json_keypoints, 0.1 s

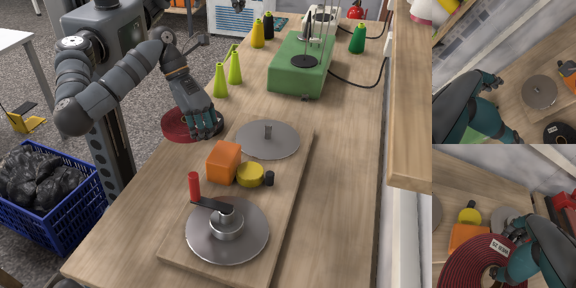R 422 -210 197, -6 6 -100, 88 -47 -7, 53, tips 15 11 125, 21 80 125, 4 80 125, -12 76 122, -27 74 109. L 381 28 412, 0 0 -100, -100 0 0, 96, tips 15 12 123, 21 -106 124, 4 -106 125, -13 -107 122, -28 -104 102. Camera 737 -835 719, -31 70 -64, 93 37 -4
{"right": {"points": [429.0, -216.2, 316.7, 390.1, -192.3, 199.8, 454.7, -226.9, 194.3], "thumb": [14.9, 11.2, 124.5], "index": [21.0, 79.5, 125.5], "middle": [3.9, 79.9, 125.3], "ring": [-12.5, 76.1, 121.8], "little": [-27.4, 73.9, 109.0]}, "left": {"points": [381.6, 28.3, 531.5, 323.4, 28.3, 411.6, 439.4, 28.6, 411.4], "thumb": [15.0, 12.0, 123.1], "index": [21.1, -105.6, 124.2], "middle": [4.0, -106.2, 125.3], "ring": [-12.6, -106.9, 121.5], "little": [-28.2, -104.4, 102.2]}}

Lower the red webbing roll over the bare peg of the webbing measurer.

{"right": {"points": [452.4, -169.1, 327.3, 420.6, -153.9, 208.9, 475.3, -174.5, 206.1], "thumb": [14.9, 33.2, 120.5], "index": [21.2, 66.6, 123.5], "middle": [3.9, 72.0, 123.4], "ring": [-12.3, 73.9, 121.5], "little": [-27.4, 73.8, 109.0]}, "left": {"points": [381.5, 28.5, 531.5, 323.4, 28.3, 411.6, 439.4, 28.5, 411.4]}}
